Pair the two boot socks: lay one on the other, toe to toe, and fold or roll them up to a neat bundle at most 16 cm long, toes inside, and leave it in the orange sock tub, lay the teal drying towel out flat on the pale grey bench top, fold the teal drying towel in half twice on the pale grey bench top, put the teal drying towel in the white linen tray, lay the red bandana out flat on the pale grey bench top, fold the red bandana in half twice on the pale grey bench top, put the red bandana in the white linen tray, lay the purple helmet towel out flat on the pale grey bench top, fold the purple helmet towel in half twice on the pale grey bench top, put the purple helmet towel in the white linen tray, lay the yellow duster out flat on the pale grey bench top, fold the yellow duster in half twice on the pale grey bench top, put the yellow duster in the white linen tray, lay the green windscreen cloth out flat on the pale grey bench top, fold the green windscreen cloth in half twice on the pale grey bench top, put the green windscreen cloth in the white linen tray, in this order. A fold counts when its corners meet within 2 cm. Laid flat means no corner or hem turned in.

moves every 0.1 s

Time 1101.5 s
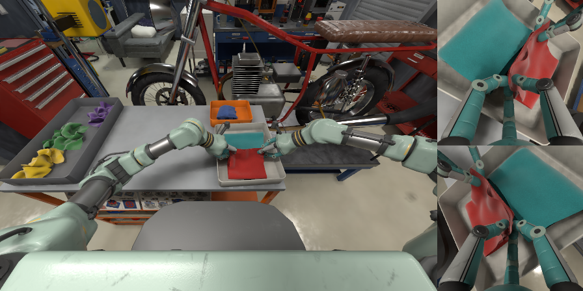C552 R546634344437576518575552542002t500490649i506505647m499508646e627567283 L511635344562576519575449459001t500512645i506496644m496494643e413606302 E500552

R500509516482508491500 L496510516482493509500
R500509516481506491500 L495510516481494508500
R500510516481504492500 L495510516480496507500
R500509516480503494500 L495511517479497505500
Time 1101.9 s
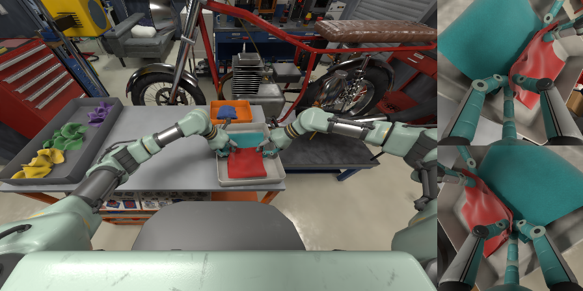C552 R546638350446584503582552524002t500489649i506505647m499508646e620566293 L511639349554584504582448476001t500512646i506496644m497494643e419600309 E500552

R500509515480502495500 L495511517480498504500t500485492
R500507514483502496500 L495509514483498503500
R500506511487502496500 L495506511487498503500
R500503506 L495503506492499502500
